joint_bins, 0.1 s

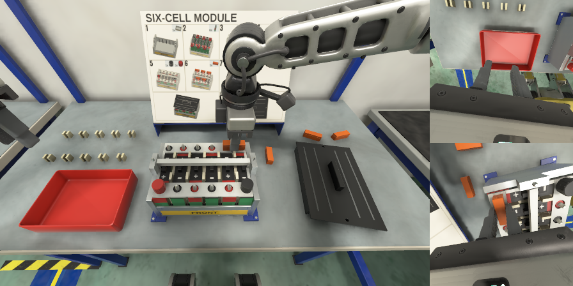R joints 109 22 -108 106 -76 75 -12, 392 -46 123, 0 0 -100, -100 -1 0, 17. L joints 120 82 -98 123 -75 106 -147, 318 342 218, 0 0 -100, -17 -99 0, 36. Torso joints 412. Base. Head 0 49. Camera 116 0 433, 66 0 -75, 0 -100 0

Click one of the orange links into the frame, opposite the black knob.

130 129 130 128 130 130 128 0 128 128 128 128 128 128 128 83 128 128 128 128 128 128
